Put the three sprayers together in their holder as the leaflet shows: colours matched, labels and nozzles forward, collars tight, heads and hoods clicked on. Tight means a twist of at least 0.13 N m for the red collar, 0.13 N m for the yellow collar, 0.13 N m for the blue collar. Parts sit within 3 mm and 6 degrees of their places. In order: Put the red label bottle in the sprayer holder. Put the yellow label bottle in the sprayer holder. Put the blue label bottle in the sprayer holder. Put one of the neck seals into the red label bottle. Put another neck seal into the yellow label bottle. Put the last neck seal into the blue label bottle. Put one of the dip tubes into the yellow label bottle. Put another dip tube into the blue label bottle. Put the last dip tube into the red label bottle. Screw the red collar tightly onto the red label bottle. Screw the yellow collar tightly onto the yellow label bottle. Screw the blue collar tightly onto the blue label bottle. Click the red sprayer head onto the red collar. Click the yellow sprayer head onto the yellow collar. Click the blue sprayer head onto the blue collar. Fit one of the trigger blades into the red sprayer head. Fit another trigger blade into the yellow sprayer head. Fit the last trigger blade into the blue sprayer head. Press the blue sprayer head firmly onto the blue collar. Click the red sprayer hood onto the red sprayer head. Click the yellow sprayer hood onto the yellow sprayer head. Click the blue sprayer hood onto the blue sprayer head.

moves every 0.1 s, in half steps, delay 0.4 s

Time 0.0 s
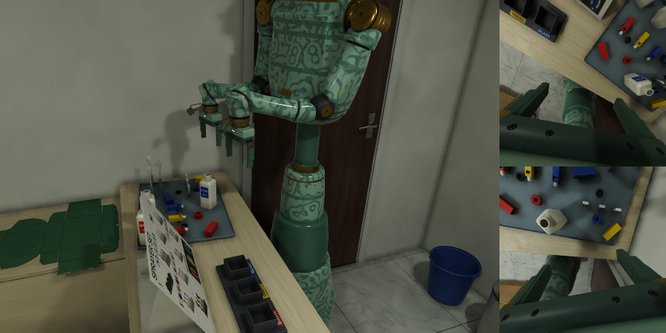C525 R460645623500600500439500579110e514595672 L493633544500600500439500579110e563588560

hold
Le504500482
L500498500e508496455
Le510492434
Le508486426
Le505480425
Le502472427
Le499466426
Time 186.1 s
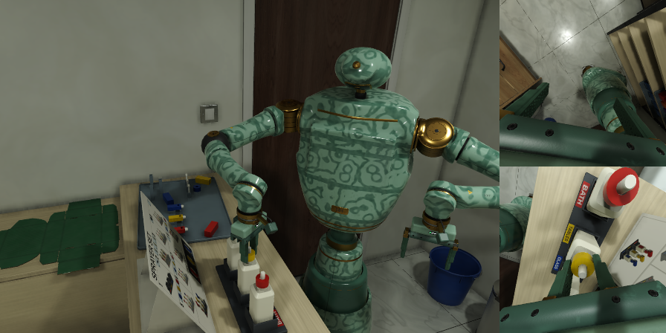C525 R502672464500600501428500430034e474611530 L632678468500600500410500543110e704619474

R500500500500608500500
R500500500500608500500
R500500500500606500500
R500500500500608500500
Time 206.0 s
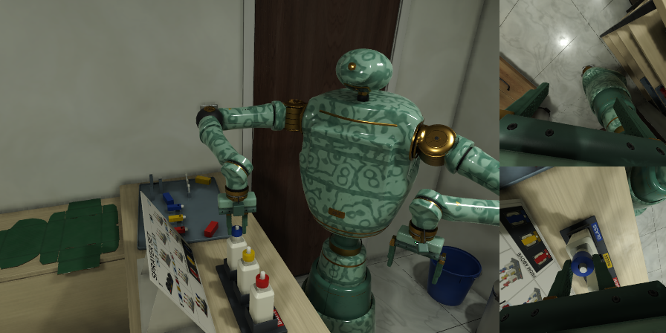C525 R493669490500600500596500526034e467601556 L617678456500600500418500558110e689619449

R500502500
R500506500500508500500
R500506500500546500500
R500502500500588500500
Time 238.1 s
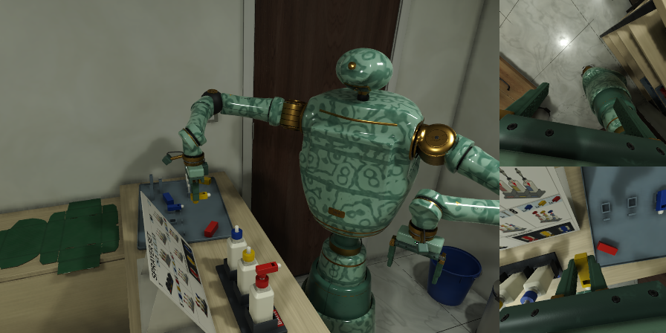C525 R460657519500600500471500596019e465592588 L617678456500600500418500558110e689619449

R569490409
R569492409499498498500
R567494410
R566496411
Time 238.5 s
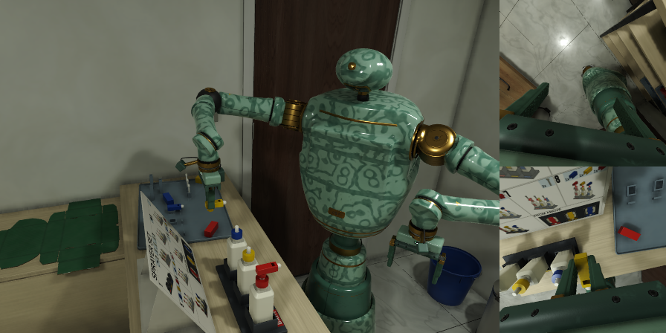C525 R475653499500600500469500595019e466586567 L617678456500600500418500558110e689619449

R565498413498498501500
R559502423
R546512442497498499500
R529520462497498499500
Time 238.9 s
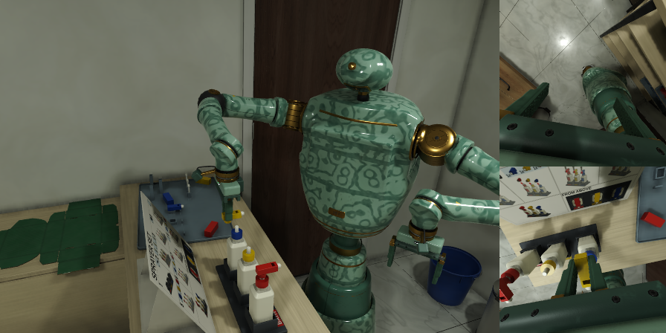C525 R489651480500600501468499595019e473584546 L617678456500600500418500558110e689619449

R511522483
R502522495
R500514500
hold
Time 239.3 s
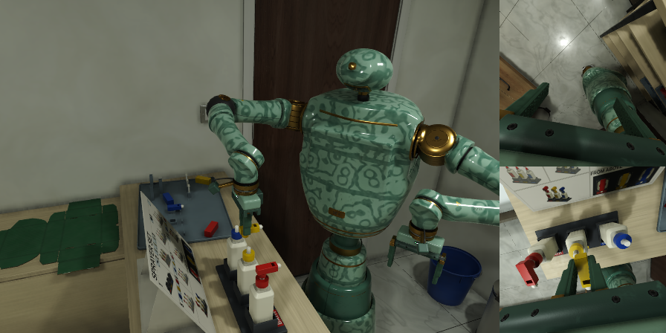C525 R501653465500600500467500594019e480585532 L617678456500600500418500558110e689619449

hold
hold
R499506503
R501512502
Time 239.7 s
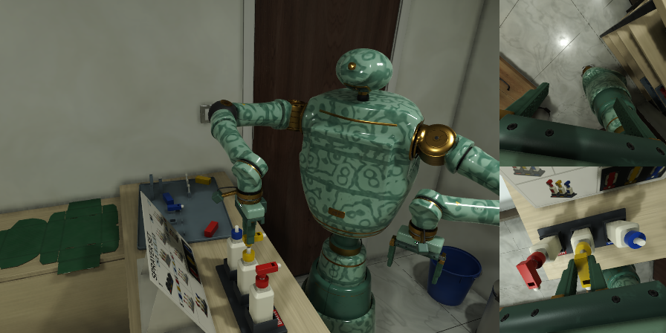C525 R502657464500600500467500594019e480587532 L617678456500600500418500558110e689619449

R501514502
R501510502
R501508502
R500506500
R500504500
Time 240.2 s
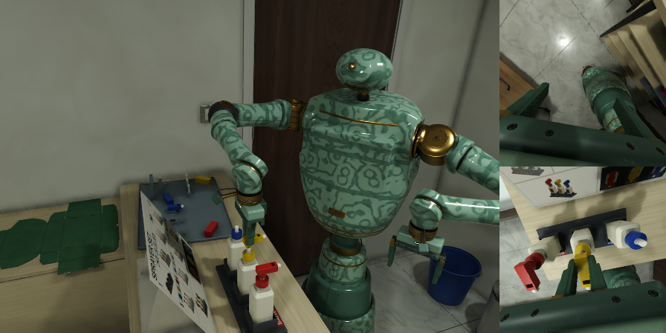C525 R502659464500600500467500594019e480588531 L617678456500600500418500558110e689619449

hold
hold
hold
R501506502
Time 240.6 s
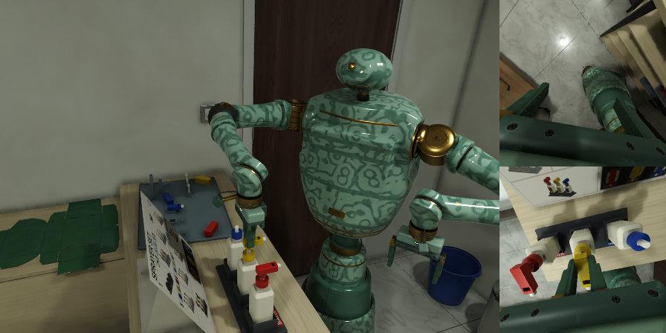C525 R502660464500600500467500594019e480589531 L617678456500600500418500558110e689619449

R501512502
R500514500
R500510500
R500510500
hold
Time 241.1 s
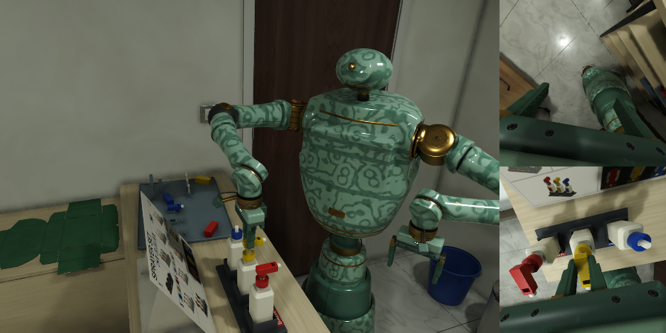C525 R502662464500600500467500594019e480590531 L617678456500600500418500558110e689619449

R498502501
R498496501
R498490501
R500484500
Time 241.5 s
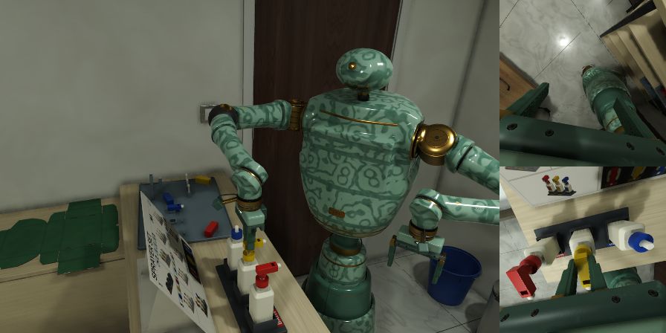C525 R502662464500600500467500594019e480590531 L617678456500600500418500558110e689619449

hold
hold
hold
R501504502
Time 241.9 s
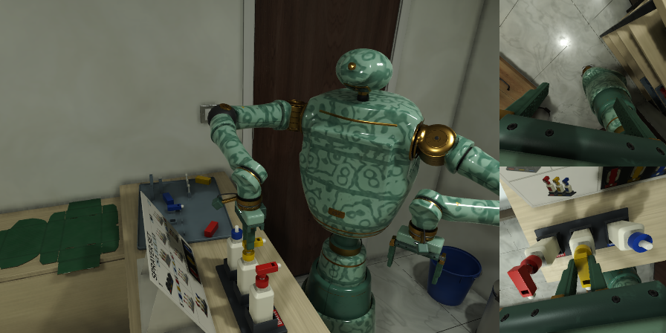C525 R502660464500600500467500594019e480589531 L617678456500600500418500558110e689619449

R503508501
R501508502
R500506500500500500518
hold
hold
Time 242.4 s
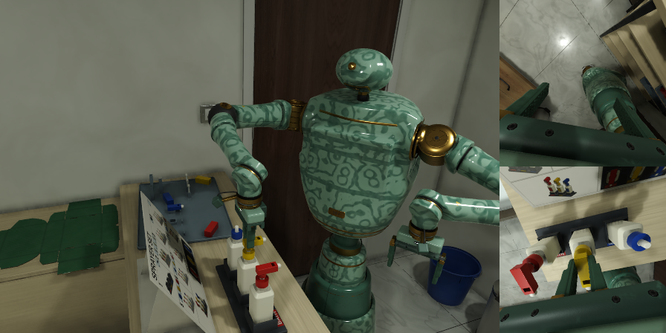C525 R502661464500600500467500594019e480590531 L617678456500600500418500558110e689619449

hold
hold
hold
hold
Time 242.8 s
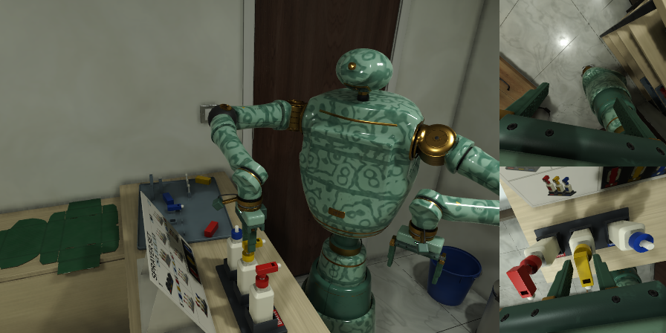C525 R502662464500600500467500594037e480590531 L617678456500600500418500558110e689619449

R501480502
R500460504
R491448516
R478452532500500500504
R461472555502502499500
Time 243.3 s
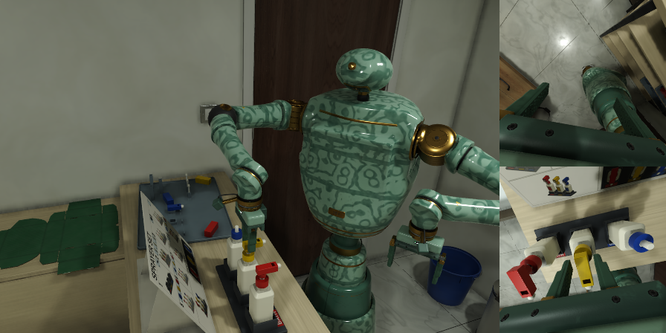C525 R502662464500600500467500594037e480589531 L617678456500600500418500558110e689619449

R449496575502502499497
R441510588500502500500
R438514592
R437518595503502501500
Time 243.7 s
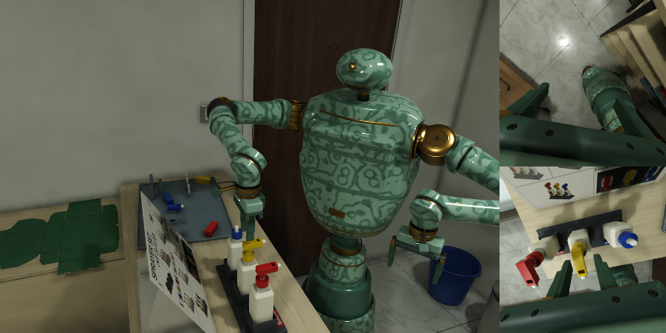C525 R499652469500600499467501594041e476584539 L617678456500600500418500558110e689619449

R436520593
R435522594502502499500
R436526593502504499500
R437532595
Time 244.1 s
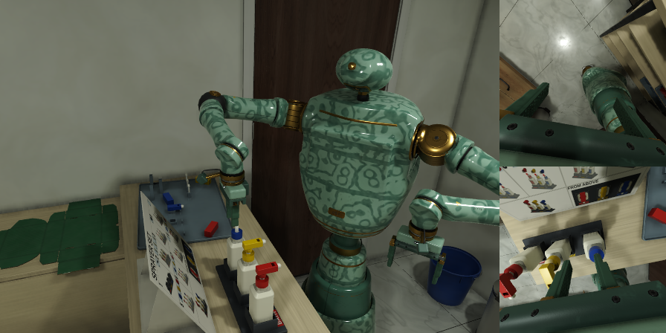C525 R486654487500600499468501595038e468586558 L617678456500600500418500558110e689619449

R437536595
R439536594500502500500
R439534594
R442532590501502502500
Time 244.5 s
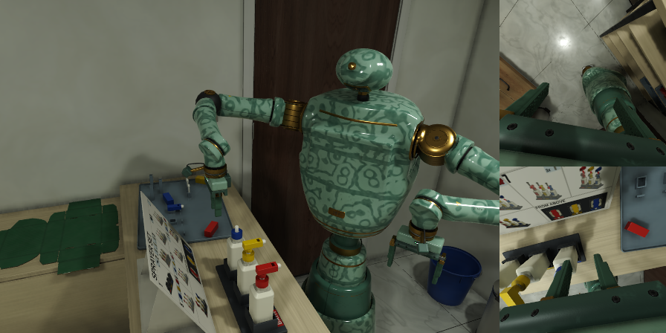C525 R473659506500600500470500595038e464591579 L617678456500600500418500558110e689619449

R441532588
R441532588501502502500
R439532589500504500500
R442536590
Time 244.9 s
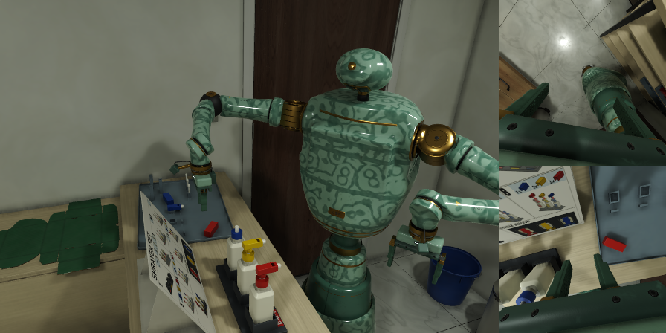C525 R459666526501600499471501596038e467598599 L617678456500600500418500558110e689619449

R442538590
R442540590501502502500
R439540589
R441540588501502502500
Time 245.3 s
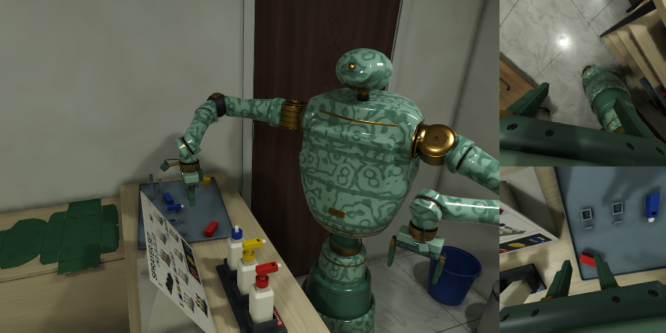C525 R447673544501600499473501596038e472602612 L617678456500600500418500558110e689619449

R443542589501502502500
R449540582501504502500
R453538573
R464540551
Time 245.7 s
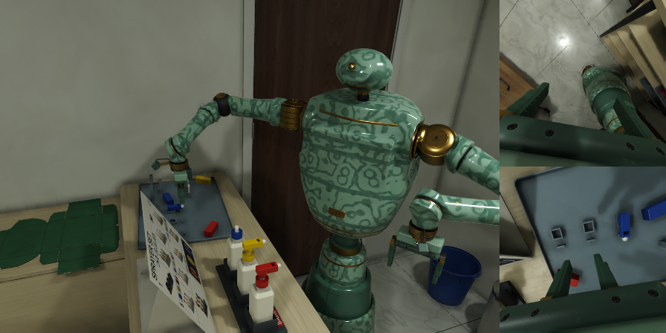C525 R434682563500600500474501596038e475603618 L617678456500600500418500558110e689619449

R476540531
R490534515
R497524504
R500512500
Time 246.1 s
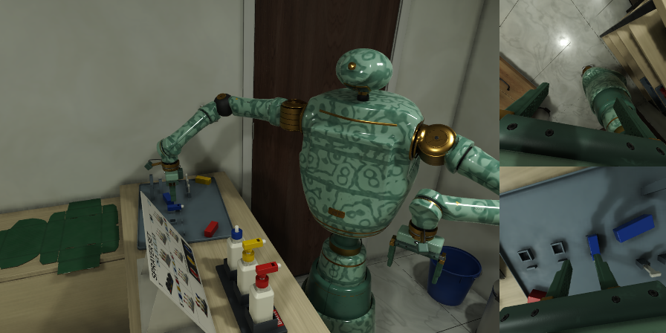C525 R423691580500600500475500597038e475604618 L617678456500600500418500558110e689619449

hold
hold
hold
hold
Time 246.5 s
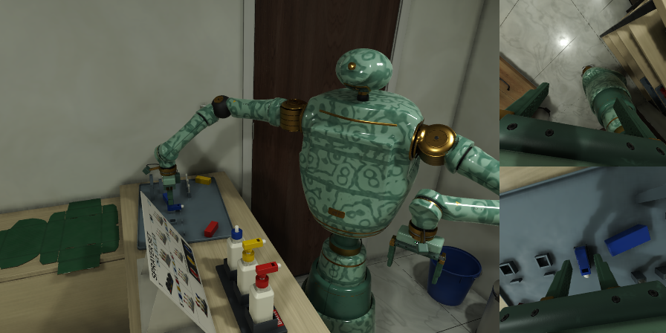C525 R421698583500600500475500597038e474605615 L617678456500600500418500558110e689619449

R501500497
hold
hold
R500498500
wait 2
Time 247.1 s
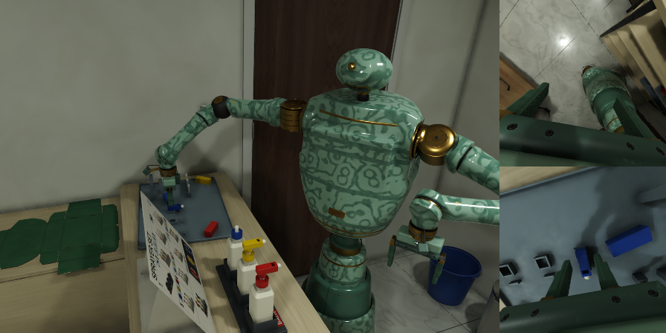C525 R421698582500600500475500597038e474605615 L617678456500600500418500558110e689619449

R502510499
R503522501
R501530502
R500530500
R500522500
R501514502
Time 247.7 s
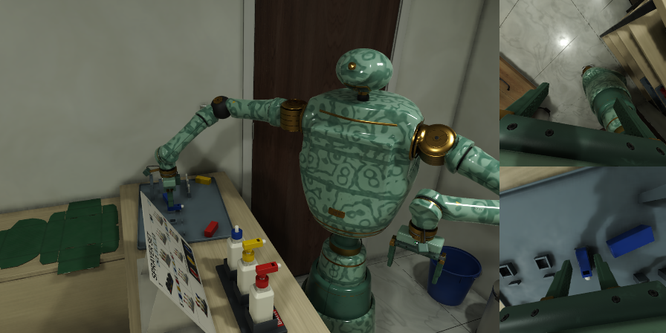C525 R421700582500600500475500597038e473605614 L617678456500600500418500558110e689619449

hold
hold
R500500500
R500500500500500500462
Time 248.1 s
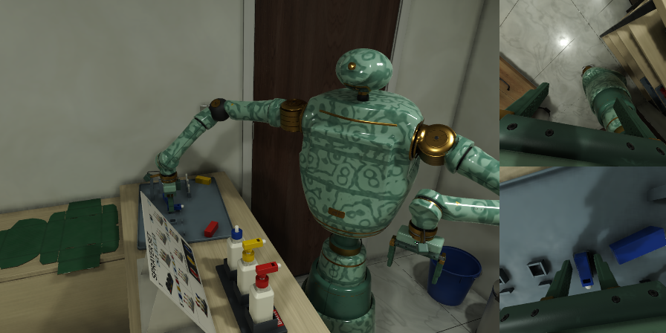C525 R421705583500600500475500597038e472607611 L617678456500600500418500558110e689619449

hold
hold
hold
R501492502
R501480502
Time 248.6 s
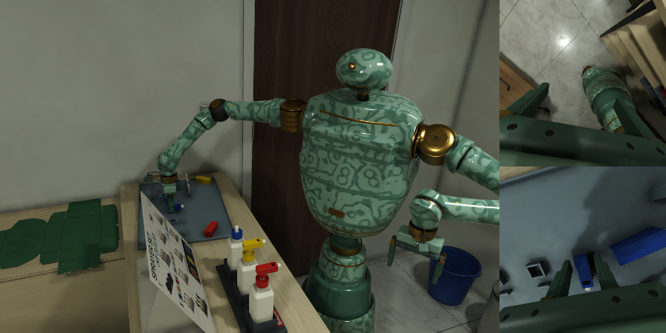C525 R421705582500600500475500597019e472607611 L617678456500600500418500558110e689619449

R501470502
R500464500
R502468499
R502476499
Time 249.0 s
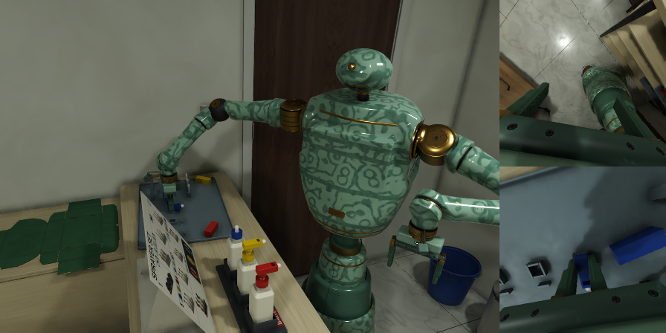C525 R421704583500600500475500597019e472606612 L617678456500600500418500558110e689619449

R502486499
hold
hold
hold
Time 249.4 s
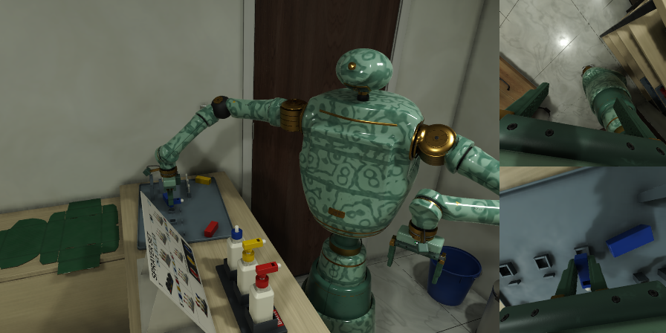C525 R421697583500600500475500597019e474605616 L617678456500600500418500558110e689619449

R511492487
R523482472500498500500
R537470451
R551460434499498498500
R559454423
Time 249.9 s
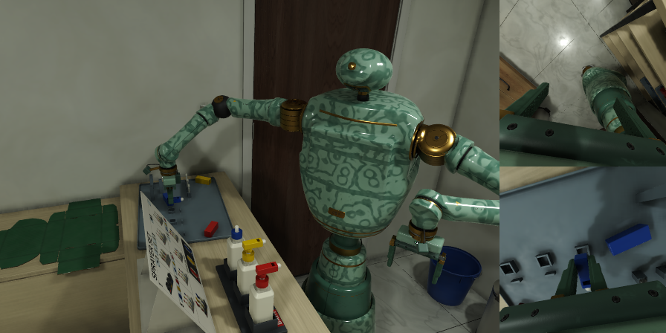C525 R422697582500600500475500597019e474605616 L617678456500600500418500558110e689619449

R559452416499498498500
R559452416
R564450416501496497500
R566450415
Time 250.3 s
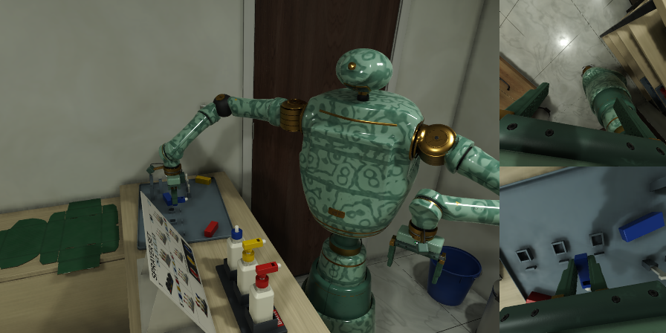C525 R430690571500600500474500597019e476603618 L617678456500600500418500558110e689619449

R566454415
R565454418500498500500e476488456
R565452418e475482450
R562450417499496498500
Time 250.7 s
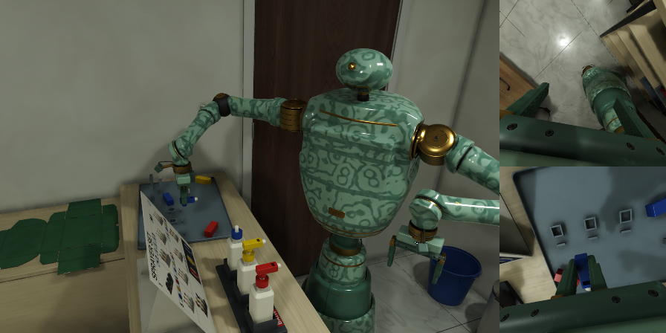C525 R445678551500600500472500596019e473603614 L617678456500600500418500558110e689619449

R563452419
R565452418
R565452418500498500500
R565452418500496500500
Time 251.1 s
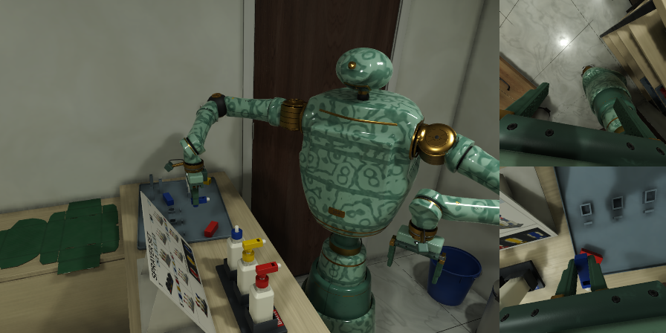C525 R457670536500600500471500596019e469600604 L617678456500600500418500558110e689619449

R566456419
R567464417499498498500
R567472417499498498500e502470406
R564482420e511474410
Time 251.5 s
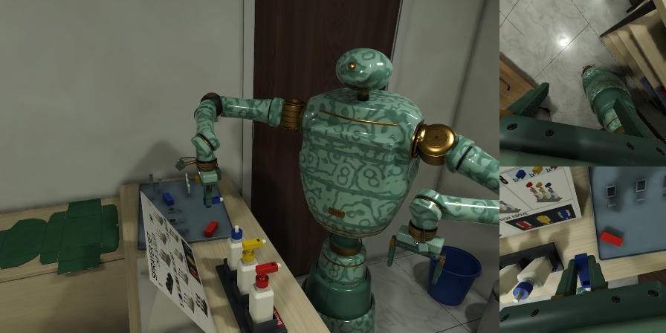C525 R470659519500600500469500595019e465595587 L617678456500600500418500558110e689619449

R554494428498498501500e513480418
R542508446
R527516465
R512522484
